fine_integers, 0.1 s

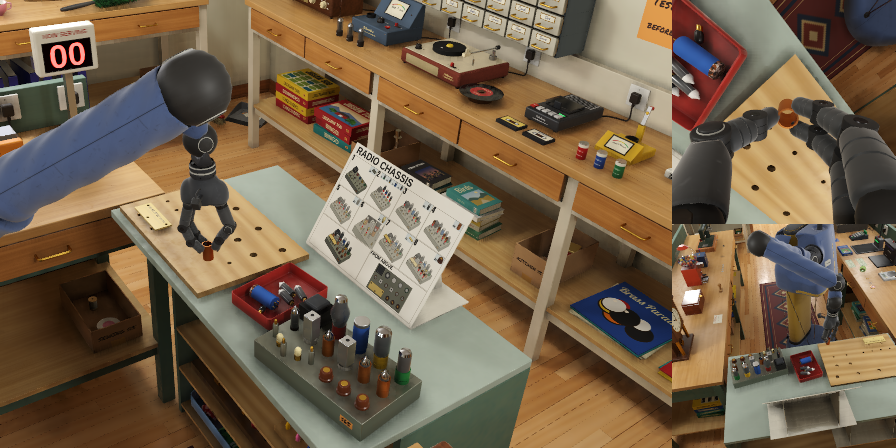R 451 -629 114, -5 -6 -100, 7 100 -7, 12, tips 0 -17 176, 15 18 178, -15 18 178. Base. Camera -1026 -981 1127, 85 3 -53, 8 -99 6
45080,-62875,11351,-1176,-30878,980,1219,0,-1684,17615,1517,1785,17765,-1517,1785,17774,0,0,0

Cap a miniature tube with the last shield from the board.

41741,-66799,12650,-1187,-30792,1095,13,0,-765,17260,1517,1046,17519,-1517,953,17492,-5,-3,-3
